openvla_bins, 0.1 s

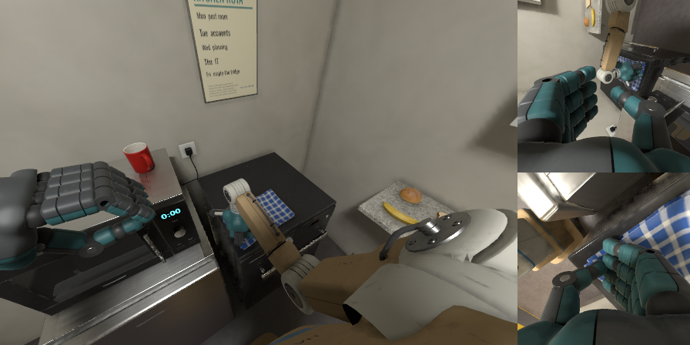R -75 274 767, 0 79 62, 5 -61 79, 0, tips 0 -6 176, 43 9 182, 14 9 182, -14 9 182, -43 9 182. L -237 74 327, 68 7 73, -39 88 27, 26, tips 0 27 180, 43 -24 183, 14 -24 183, -14 -24 183, -43 -24 183. Head -31 39. Camera 735, 0 -77 -63

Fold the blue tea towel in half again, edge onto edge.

129 129 127 128 128 128 0 128 128 128 128 128 128 128 128 128 128 128 128 128 128 128 128 128 128 128 128 128 43 128 128 128 128 128 128 128 128 128 128 128 128 128 128 128 128 128
